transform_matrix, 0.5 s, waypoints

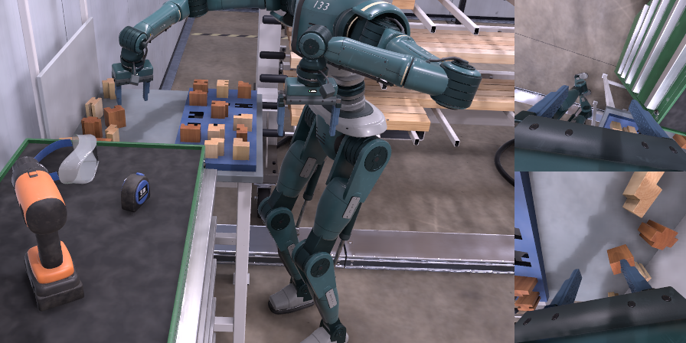R 570 -241 107, 1 -28 -96, 100 4 0, 71. L 300 340 233, 0 0 -100, 94 -34 0, 110. Base. Camera 915 1345 825, -38 -77 -52, -91 42 4
right matrix: -0.042 0.999 0.008 0.570 0.960 0.042 -0.277 -0.241 -0.277 -0.004 -0.961 0.107; gripper: 0.071
left matrix: 0.345 0.939 0.001 0.300 0.939 -0.345 -0.001 0.340 -0.001 0.002 -1.000 0.233; gripper: 0.110
base: 0.000 0.000 0.000

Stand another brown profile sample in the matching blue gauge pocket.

right matrix: -0.140 0.989 0.049 0.613 0.931 0.148 -0.335 -0.283 -0.338 -0.001 -0.941 0.097
left matrix: 0.345 0.939 0.001 0.301 0.939 -0.345 -0.001 0.340 -0.001 0.002 -1.000 0.234
